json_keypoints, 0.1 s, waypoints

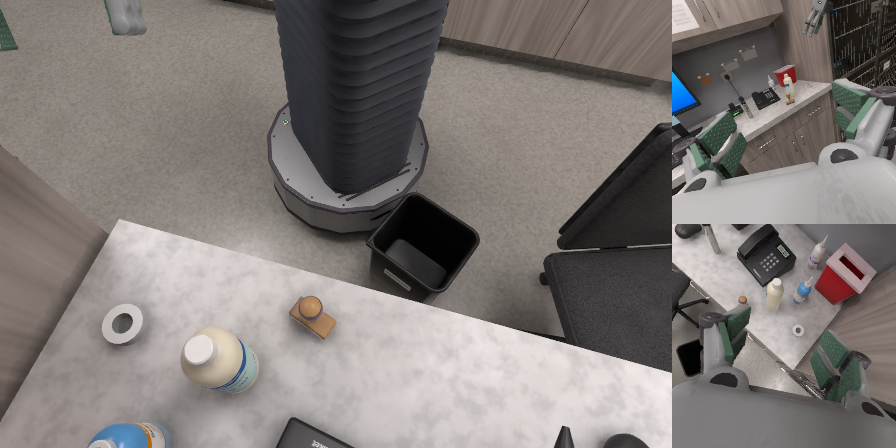R 455 -538 1248, 59 -20 -78, -30 -95 2, 88. L 476 118 1168, 26 -96 -7, -96 -26 -3, 112. Camera 787 -483 1458, -38 21 -90, 48 88 0
{"right": {"points": [383.7, -514.5, 1341.8, 470.9, -486.6, 1247.3, 438.9, -589.7, 1249.0]}, "left": {"points": [444.0, 233.4, 1176.6, 412.1, 100.6, 1166.1, 539.3, 135.4, 1169.5]}}

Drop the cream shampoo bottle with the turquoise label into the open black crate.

{"right": {"points": [444.1, -514.4, 1295.7, 532.8, -486.0, 1202.7, 501.6, -589.3, 1204.1]}, "left": {"points": [442.7, 233.5, 1177.0, 410.7, 100.8, 1166.7, 538.0, 135.5, 1170.3]}}
